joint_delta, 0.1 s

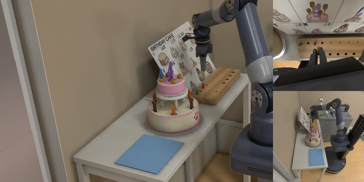R joints 37 34 77 0 69 -53, 446 -291 967, 0 0 -100, 27 -96 0, 9. Torso joints 465. Base. Camera -323 1450 1740, 50 -76 -41, -85 -51 -11

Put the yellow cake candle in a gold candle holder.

R462452500500549537499 B500500500
